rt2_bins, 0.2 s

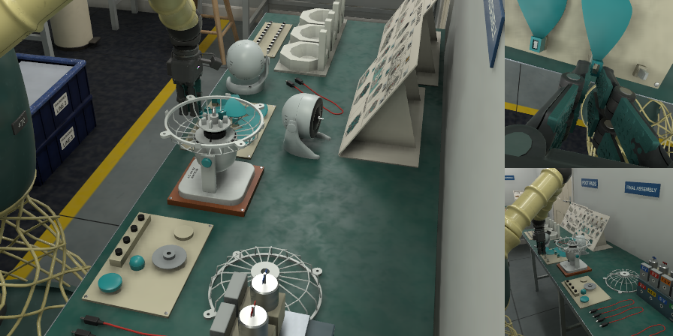R 487 316 58, 0 0 -100, -12 -99 0, 10. Base. Camera 858 -1042 844, -13 81 -57, 99 15 -1

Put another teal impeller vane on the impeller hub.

0 128 128 134 128 128 128 244 128 128 128
